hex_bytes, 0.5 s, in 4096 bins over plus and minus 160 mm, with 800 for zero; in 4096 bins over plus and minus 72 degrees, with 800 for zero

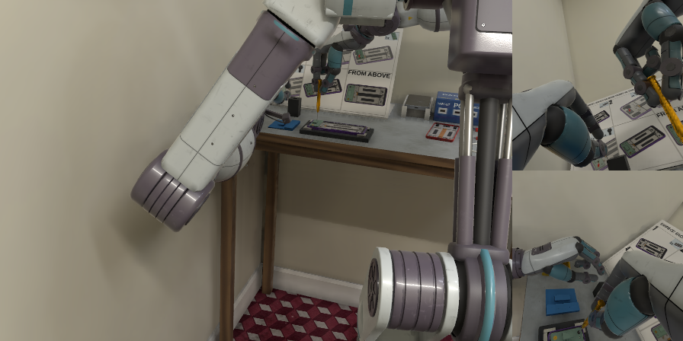R 186 316 1442, -17 99 2, -58 -12 81, 0, tips 22 46 153, 25 67 155, 9 56 78. L 97 348 1526, 44 36 82, 4 91 -42, 0, tips 22 -45 154, 25 -71 155, 9 -55 93. Base. Camera 1254, 1 37 93, 100 -3 0

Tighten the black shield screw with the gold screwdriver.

8037FB7FD7E37DE935FF5800800800800800800800800800800800800800800800FEB800800800800800800800800800800800800
